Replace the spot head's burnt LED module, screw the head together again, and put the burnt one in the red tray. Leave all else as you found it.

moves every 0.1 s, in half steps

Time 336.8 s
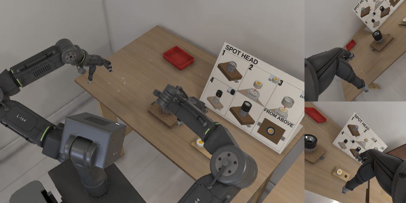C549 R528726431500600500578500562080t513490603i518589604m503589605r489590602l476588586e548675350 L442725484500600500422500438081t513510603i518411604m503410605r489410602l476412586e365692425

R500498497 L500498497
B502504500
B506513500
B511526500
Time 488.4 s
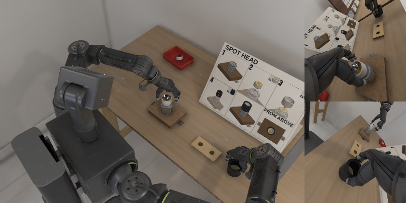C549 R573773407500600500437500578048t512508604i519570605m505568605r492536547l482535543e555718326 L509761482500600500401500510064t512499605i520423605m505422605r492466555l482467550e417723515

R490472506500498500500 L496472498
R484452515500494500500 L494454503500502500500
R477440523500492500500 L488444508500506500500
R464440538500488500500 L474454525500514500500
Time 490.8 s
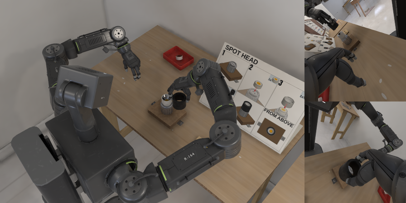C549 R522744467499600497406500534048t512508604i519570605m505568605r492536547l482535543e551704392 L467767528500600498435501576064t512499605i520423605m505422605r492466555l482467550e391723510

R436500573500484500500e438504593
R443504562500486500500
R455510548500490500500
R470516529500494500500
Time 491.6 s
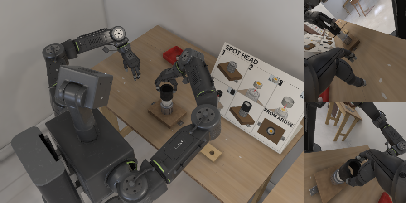C549 R509748483499600496403500523048t512508604i519570605m505568605r492536547l482535543e539707408 L467767528500600499435501576064t512499605i520423605m505422605r492466555l482467550e391723510

hold
hold
R499498496
hold
L500496494
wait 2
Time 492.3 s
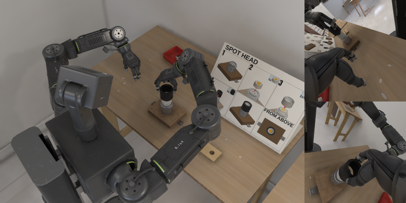C549 R509748483499600496403500523048t512508604i519570605m505568605r492536547l482535543e539707408 L467767528500600499435501576064t512499605i520423605m505422605r492466555l482467550e391723510

hold
hold
R500502497
R499506499
R499510499
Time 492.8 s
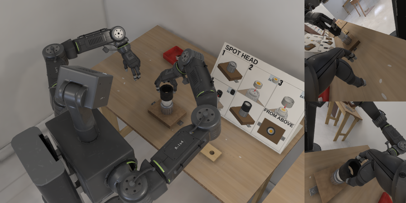C549 R509748483499600496403500523048t512508604i519570605m505568605r492536547l482535543e539707408 L467767528500600499435501576064t512499605i520423605m505422605r492466555l482467550e391723510

R499512496
R499512496
R499512496
R500512497
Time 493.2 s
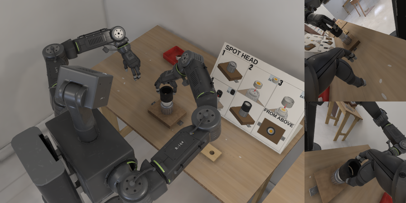C549 R509751483499600496403500523048t512508604i519570605m505568605r492536547l482535543e540709408 L467767528500600499435501576064t512499605i520423605m505422605r492466555l482467550e391723510

R500512497
R500512497
R497514497
R499514496
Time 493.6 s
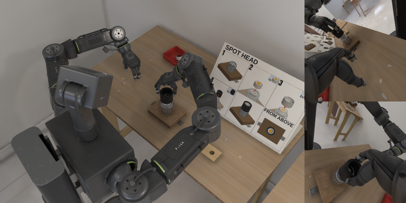C549 R509753483499600496403500523048t512508604i519570605m505568605r492536547l482535543e540710408 L467767528500600499435501576064t512499605i520423605m505422605r492466555l482467550e391723510

R500514497
R500512497
R500512497e496502504
R500512497 Le503494503
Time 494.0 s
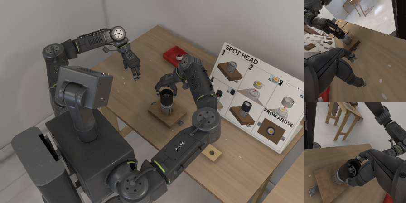C549 R509756483499600496403500523048t512508604i519570605m505568605r492536547l482535543e540711408 L467767528500600499435501576064t512499605i520423605m505422605r492466555l482467550e391723510

R500510497
R500508497 L500498497
R499508496
R499508496
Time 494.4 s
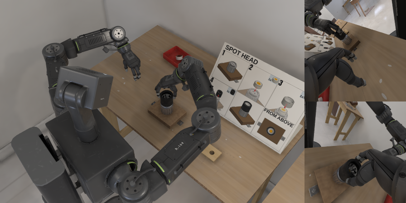C549 R509757483499600496403500523048t512508604i519570605m505568605r492536547l482535543e540711408 L467767528500600499435501576064t512499605i520423605m505422605r492466555l482467550e391722510

R499506496
R500506497
R500504497
R500504497
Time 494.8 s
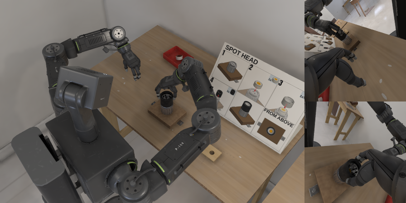C549 R509759483499600496403500523048t512508604i519570605m505568605r492536547l482535543e540712408 L468767528500600499435501576064t512499605i520423605m505422605r492466555l482467550e391722510

R499504496
R499504496
R499504496
R500504497
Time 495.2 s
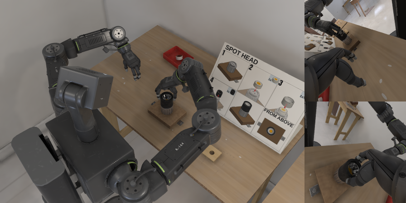C549 R509759483499600496403500523048t512508604i519570605m505568605r492536547l482535543e540713408 L468767528500600499435501576064t512499605i520423605m505422605r492466555l482467550e391722510

R500498497
R499498499
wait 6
R499500499
R499502499500504500500
R499502499500512500500
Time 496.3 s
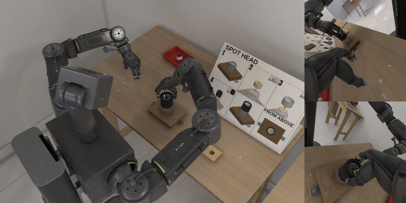C549 R509760483499600496403500524048t512508604i519570605m505568605r492536547l482535543e540713408 L468767528500600499435501576064t512499605i520423605m505422605r492466555l482467550e391722510

R500502497500524500500
R500502497501534499500
R500502497501542499500
R500502497500546500500
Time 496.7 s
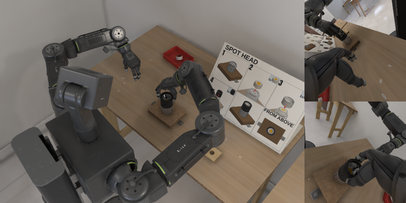C549 R509760483499600497408500539048t512508604i519569605m505568605r492536547l482535543e543712405 L467767528500600499435501576064t512499605i520423605m505422605r492466555l482467550e391722510

R500502497501548501500e520476469
R500502497501548501500
R500502497500550500500
R502502496500550500500
